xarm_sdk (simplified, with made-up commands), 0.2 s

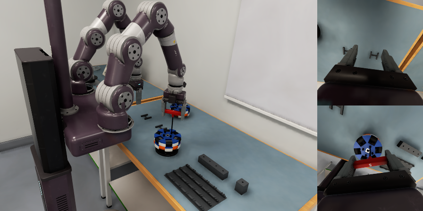R 386 -122 190, -1 0 -100, 58 -81 0, 83. L 357 187 163, -1 0 -100, 1 100 0, 70. Base. Camera -246 -859 669, 54 73 -41, 81 -58 4
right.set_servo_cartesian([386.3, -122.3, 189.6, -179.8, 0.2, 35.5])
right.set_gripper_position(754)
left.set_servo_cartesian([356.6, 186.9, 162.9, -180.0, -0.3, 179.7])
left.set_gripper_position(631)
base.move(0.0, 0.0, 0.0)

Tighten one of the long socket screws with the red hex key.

right.set_servo_cartesian([385.9, -121.6, 192.9, -179.7, 0.2, 57.5])
right.set_gripper_position(665)
left.set_servo_cartesian([355.9, 187.0, 163.2, -180.0, -0.3, 179.7])
